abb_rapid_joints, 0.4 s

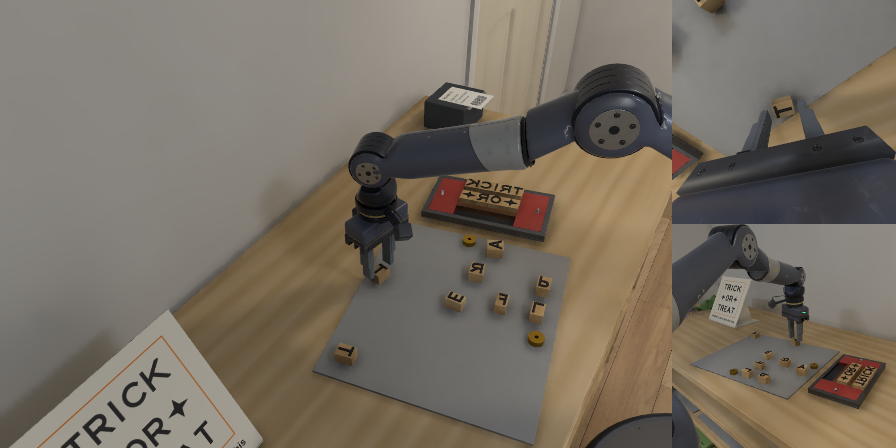R joints -27 76 29 0 75 28, 653 301 840, 0 0 -100, 3 100 0, 40. Torso joints 505. Camera 138 851 1553, 58 -52 -63, -71 -70 -7
MoveAbsJ [-26.9,75.8,29.0,-0.1,75.0,28.4], vmax, fine, tool0;
g_MoveTo 40.3;
Set_torso [505.0];

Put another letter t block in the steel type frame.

MoveAbsJ [-26.9,76.4,29.1,-0.1,74.3,27.9], vmax, fine, tool0;
